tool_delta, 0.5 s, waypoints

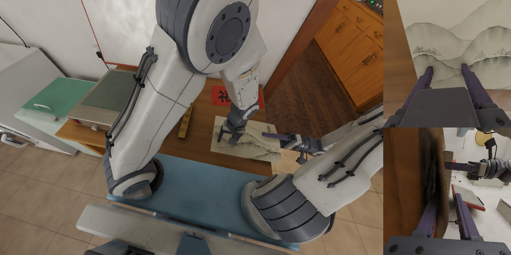R 329 519 279, -98 0 22, 0 -100 0, 30. L 163 542 267, 0 100 0, 98 0 -21, 56. Camera 1335, 0 84 53, 100 0 0

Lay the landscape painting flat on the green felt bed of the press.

R500501500500500500470 L500440410500500500500
